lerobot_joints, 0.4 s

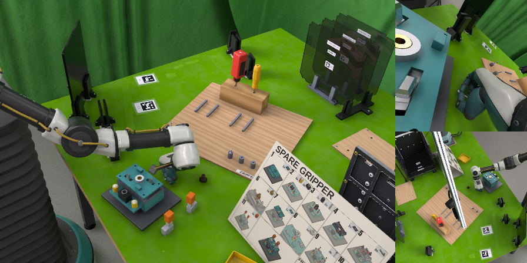R joints 39 28 42 58 -91 -102, 477 -394 -4, 0 0 -100, 18 98 0, 0, tips 18 38 105, 19 52 107, 7 44 63, -10 43 56, -22 41 51. Torso joints 374. Base. Camera -92 -1220 1088, 48 58 -66, 78 -62 3
{"j1.pos": 39.0, "j2.pos": 27.8, "j3.pos": 41.5, "j4.pos": 58.0, "j5.pos": -90.5, "j6.pos": -102.4, "grip.pos": 0, "thumb_x.pos": 17.6, "thumb_y.pos": 37.7, "thumb_z.pos": 105.0, "index_x.pos": 19.3, "index_y.pos": 52.1, "index_z.pos": 106.9, "middle_x.pos": 6.7, "middle_y.pos": 44.4, "middle_z.pos": 63.4, "ring_x.pos": -10.0, "ring_y.pos": 42.7, "ring_z.pos": 56.1, "little_x.pos": -21.7, "little_y.pos": 41.4, "little_z.pos": 51.0, "t1.pos": 374.3, "forward.pos": 0.0, "left.pos": 0.0, "turn_left.pos": 0.0}

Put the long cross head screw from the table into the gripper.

{"j1.pos": 37.4, "j2.pos": 28.5, "j3.pos": 45.7, "j4.pos": 59.1, "j5.pos": -91.9, "j6.pos": -100.1, "grip.pos": 0, "thumb_x.pos": 17.9, "thumb_y.pos": 40.5, "thumb_z.pos": 104.0, "index_x.pos": 20.3, "index_y.pos": 48.1, "index_z.pos": 105.0, "middle_x.pos": 6.6, "middle_y.pos": 45.4, "middle_z.pos": 62.4, "ring_x.pos": -10.1, "ring_y.pos": 42.9, "ring_z.pos": 56.0, "little_x.pos": -21.3, "little_y.pos": 41.4, "little_z.pos": 50.9, "t1.pos": 374.3, "forward.pos": 0.1, "left.pos": -0.1, "turn_left.pos": 0.0}
